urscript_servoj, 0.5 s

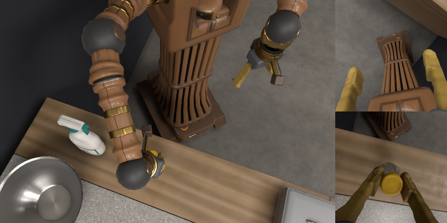R joints 127 32 13 58 -16 -89 -144, 507 -396 202, -28 30 -91, 72 69 0, 25. L joints 147 -9 43 84 -18 -67 48, 429 -36 281, 0 0 -100, 0 -100 0, 100. Torso joints 473. Camera 681 -442 970, -34 17 -93, 42 91 1
servoj([2.2201, 0.5576, 0.2184, 1.0116, -0.2785, -1.5556, -2.5123]) # right
rq_move(191) # right
servoj([2.5733, -0.1523, 0.7510, 1.4616, -0.3166, -1.1652, 0.8463]) # left
rq_move(0) # left
set_torso([0.473])

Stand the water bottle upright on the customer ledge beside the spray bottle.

servoj([2.2211, 0.5554, 0.2163, 1.0185, -0.2826, -1.5464, -2.5115]) # right
rq_move(157) # right
